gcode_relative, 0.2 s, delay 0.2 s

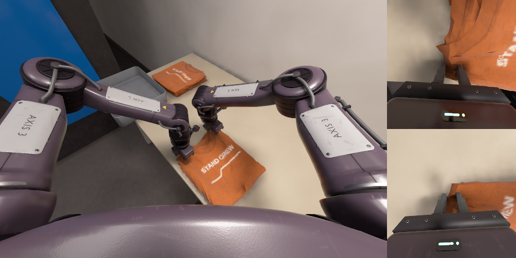R 545 -123 27, 15 -28 -95, -77 -64 7, 24. L 399 42 25, 0 0 -100, -77 -64 0, 28. Base. Head 0 55. Camera 115 -11 653, 58 1 -82, 0 -100 -1

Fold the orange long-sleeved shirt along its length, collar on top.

T1 G91 G1 X-0.5 Y-0.6 Z-0.1 A0.1 B-0.1 C0.0 S14.1
T2 G91 G1 X-0.9 Y0.3 Z0.0 A0.1 B-0.1 C0.0 S13.7
